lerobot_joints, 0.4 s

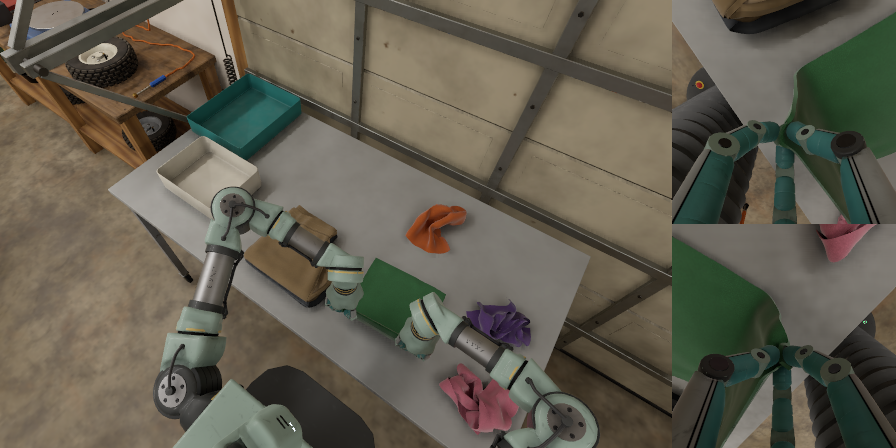R joints 106 28 -106 112 -108 92 49, 442 -96 960, 0 0 -100, -100 -8 0, 5, tips 0 -13 146, 7 2 148, -11 4 148. L joints 111 29 -112 117 -103 85 62, 425 112 960, -1 0 -100, 100 8 -1, 8, tips 0 12 147, 10 -7 147, -11 -5 146. Torso joints 347. Base. Camera 97 -106 1959, 45 33 -83, 59 -81 0
{"right_j1.pos": 105.7, "right_j2.pos": 27.6, "right_j3.pos": -105.7, "right_j4.pos": 112.2, "right_j5.pos": -107.9, "right_j6.pos": 92.3, "right_j7.pos": 49.3, "right_grip.pos": 4, "right_thumb_x.pos": 0.0, "right_thumb_y.pos": -12.9, "right_thumb_z.pos": 146.3, "right_index_x.pos": 6.9, "right_index_y.pos": 2.2, "right_index_z.pos": 147.6, "right_middle_x.pos": -10.8, "right_middle_y.pos": 4.0, "right_middle_z.pos": 147.8, "left_j1.pos": 110.9, "left_j2.pos": 29.3, "left_j3.pos": -112.3, "left_j4.pos": 116.8, "left_j5.pos": -103.1, "left_j6.pos": 85.3, "left_j7.pos": 62.1, "left_grip.pos": 6, "left_thumb_x.pos": 0.0, "left_thumb_y.pos": 11.5, "left_thumb_z.pos": 146.7, "left_index_x.pos": 9.8, "left_index_y.pos": -6.7, "left_index_z.pos": 147.4, "left_middle_x.pos": -11.4, "left_middle_y.pos": -5.4, "left_middle_z.pos": 146.5, "t1.pos": 347.5, "forward.pos": 0.0, "left.pos": 0.0, "turn_left.pos": 0.0}

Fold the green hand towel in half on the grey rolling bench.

{"right_j1.pos": 105.8, "right_j2.pos": 27.6, "right_j3.pos": -105.7, "right_j4.pos": 111.9, "right_j5.pos": -107.9, "right_j6.pos": 92.4, "right_j7.pos": 49.1, "right_grip.pos": 0, "right_thumb_x.pos": 0.0, "right_thumb_y.pos": -4.6, "right_thumb_z.pos": 142.1, "right_index_x.pos": -6.7, "right_index_y.pos": -4.0, "right_index_z.pos": 139.2, "right_middle_x.pos": 5.3, "right_middle_y.pos": -3.0, "right_middle_z.pos": 139.3, "left_j1.pos": 111.0, "left_j2.pos": 29.2, "left_j3.pos": -112.3, "left_j4.pos": 116.7, "left_j5.pos": -103.2, "left_j6.pos": 85.4, "left_j7.pos": 62.0, "left_grip.pos": 0, "left_thumb_x.pos": 0.0, "left_thumb_y.pos": 1.4, "left_thumb_z.pos": 141.9, "left_index_x.pos": -2.9, "left_index_y.pos": 2.0, "left_index_z.pos": 139.6, "left_middle_x.pos": 0.3, "left_middle_y.pos": 0.7, "left_middle_z.pos": 139.7, "t1.pos": 347.5, "forward.pos": -0.1, "left.pos": 0.2, "turn_left.pos": 0.0}
